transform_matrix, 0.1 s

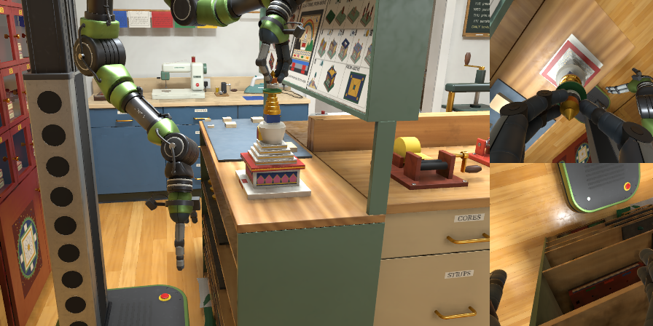R 229 -388 768, 8 20 -98, 19 96 21, 126, tips 0 -88 137, 12 87 138, -12 87 138. L 472 -270 1161, 1 0 -100, -80 -60 -1, 16, tips 0 18 143, 12 -13 145, -12 -19 146. Base. Camera 202 -1360 1277, 17 94 -30, 98 -18 1
right matrix: -0.978 0.193 0.080 0.229 0.206 0.958 0.199 -0.388 -0.039 0.211 -0.977 0.768; gripper: 0.126; thumb: 0.000 -0.088 0.137; index: 0.012 0.087 0.138; middle: -0.012 0.087 0.138
left matrix: 0.599 -0.801 0.009 0.472 -0.801 -0.599 0.000 -0.270 0.006 -0.007 -1.000 1.161; gripper: 0.016; thumb: 0.000 0.018 0.143; index: 0.012 -0.013 0.145; middle: -0.012 -0.019 0.146
base: 0.000 0.000 0.000

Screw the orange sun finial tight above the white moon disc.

right matrix: -0.978 0.193 0.080 0.228 0.205 0.959 0.197 -0.388 -0.039 0.209 -0.977 0.769
left matrix: 0.947 -0.321 0.003 0.472 -0.321 -0.947 -0.001 -0.269 0.003 0.000 -1.000 1.161; gripper: 0.015; thumb: 0.000 0.016 0.142; index: 0.012 -0.012 0.145; middle: -0.012 -0.018 0.145
